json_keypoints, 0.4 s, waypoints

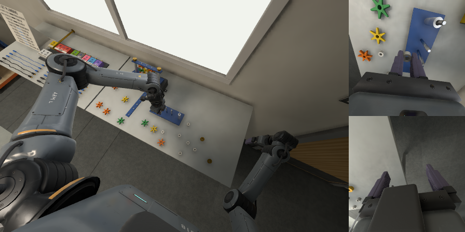R 525 -383 101, 0 0 -100, 0 -100 0, 94. L 444 261 124, 0 0 -100, 100 1 0, 21. Base. Head 28 69. Camera 209 26 850, 32 17 -93, 46 -89 0
{"right": {"points": [525.4, -383.3, 221.1, 525.4, -326.3, 101.1, 525.4, -440.3, 101.1]}, "left": {"points": [443.3, 261.6, 243.9, 464.4, 261.5, 124.0, 423.3, 260.9, 123.8]}, "base": [0.0, 0.0, 0.000], "head": [0.482, 1.200]}

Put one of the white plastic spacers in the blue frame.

{"right": {"points": [525.3, -384.0, 221.7, 525.3, -327.0, 101.7, 525.3, -441.0, 101.7]}, "left": {"points": [491.6, 241.6, 259.8, 509.9, 241.9, 139.8, 473.5, 241.4, 139.8]}}
